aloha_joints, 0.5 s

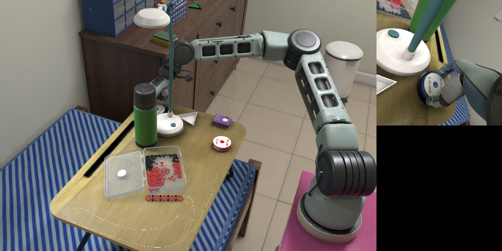R joints -116 -70 -91 97 -52 54 -32, 908 -170 276, 0 0 -100, 55 84 0, 54, tips 13 7 104, 20 74 105, 5 74 105, -8 35 47, -19 35 42. Camera 393 856 1109, 28 -73 -62, -92 -39 5
[-2.018, -1.227, -1.591, 1.692, -0.911, 0.940, -0.554, 0.67, 0.013, 0.007, 0.104, 0.020, 0.074, 0.105, 0.005, 0.074, 0.105, -0.008, 0.035, 0.047, -0.019, 0.035, 0.042]

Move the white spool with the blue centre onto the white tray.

[-2.020, -1.218, -1.581, 1.681, -0.900, 0.954, -0.556, 0.49, 0.015, 0.041, 0.097, 0.018, 0.051, 0.102, 0.005, 0.060, 0.103, -0.008, 0.036, 0.047, -0.018, 0.035, 0.042]
